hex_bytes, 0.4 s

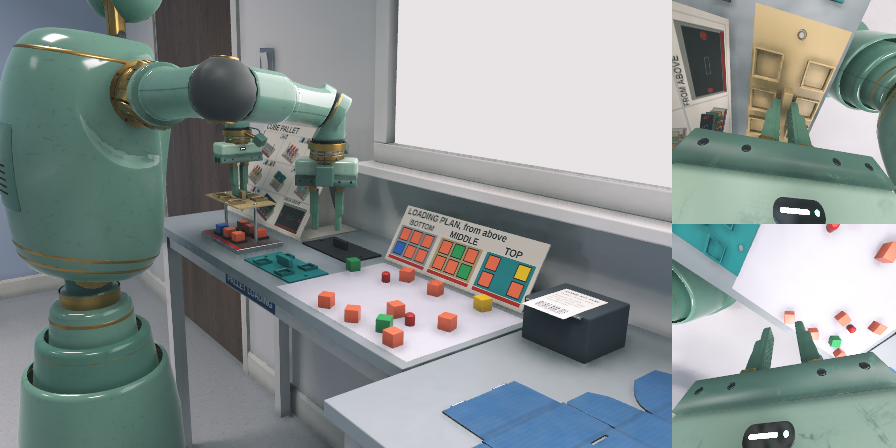R -16 289 1128, -1 100 1, 100 1 -10, 31. L -239 308 1527, 0 100 0, -83 0 -56, 11. Base. Camera 441, 0 25 97, 100 0 0

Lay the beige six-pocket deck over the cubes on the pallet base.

800800800800800800B7B7FC80B84E800800800FFF800800800
